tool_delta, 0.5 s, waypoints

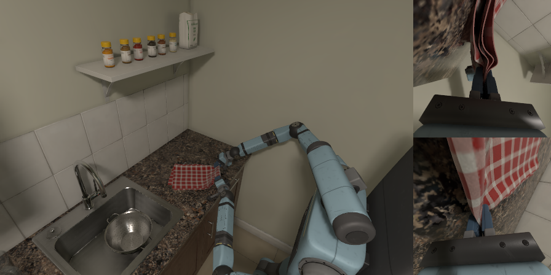R 121 978 1156, -66 75 8, -75 -66 -1, 5. L 124 945 993, -23 15 96, -47 -88 2, 4. Camera 1921, 3 54 84, 100 -6 0

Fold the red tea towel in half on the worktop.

R499499500501500501525 L501496498497500495526
